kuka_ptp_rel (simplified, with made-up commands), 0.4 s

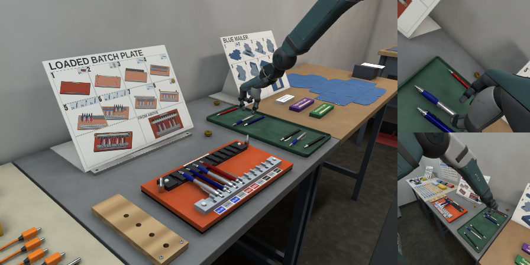R joints 99 56 88 0 -3, -29 -650 50, -4 1 -100, -11 -99 0, 15, tips 14 25 124, 15 68 126, 7 44 75. Torso joints 727. Base. Camera 930 -78 460, -69 -58 -42, -66 75 5

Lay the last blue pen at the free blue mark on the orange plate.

PTP_REL {A1 0.95, A2 -0.81, A3 5.43, A4 -4.76, A5 -0.58}
GRIP(15.2)
